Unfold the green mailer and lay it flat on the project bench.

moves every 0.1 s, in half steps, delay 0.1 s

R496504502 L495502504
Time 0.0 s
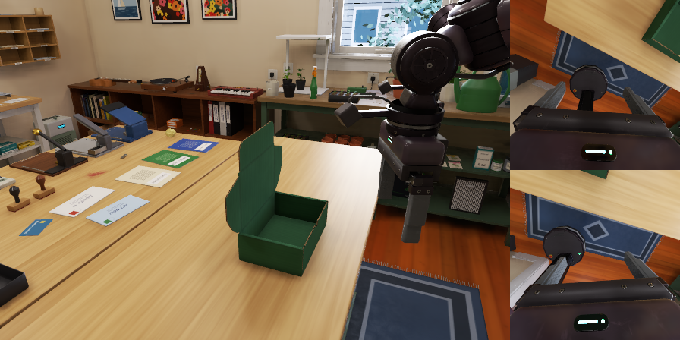C524 R596576449500600500505500600110e665503459 L552567359500600500505500600110e600482301

B503496498
R495502501 L495502501 B509487489
B515476475
B520465462
L495506520 B523457452
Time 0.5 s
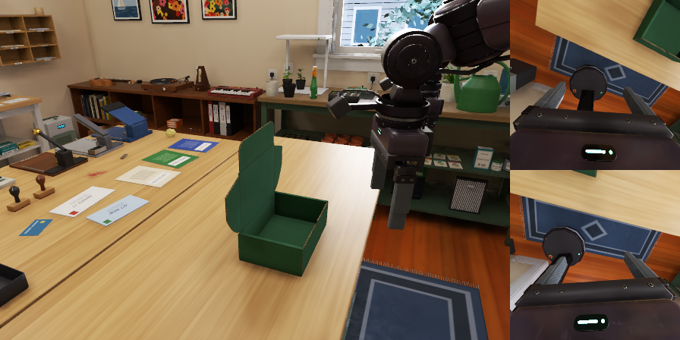C524 R598575458500600501511499599110e667503464 L549566370500600501511499599110e596483309

B525451445
B525448441
B524449442
B524453445
B521460454
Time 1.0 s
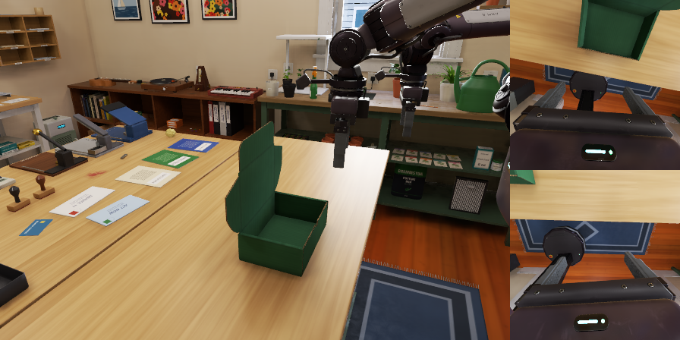C524 R610577498500600499529501596110e683504486 L546568422500600499529501596110e580481348

B515469464
B510479476
B504491489
hold
hold
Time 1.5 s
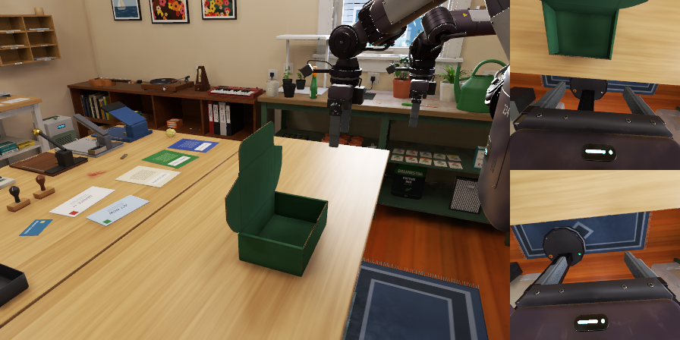C524 R623576516500600500541500591110e695504497 L550567448500600500541500591110e574480370

hold
hold
hold
hold
hold
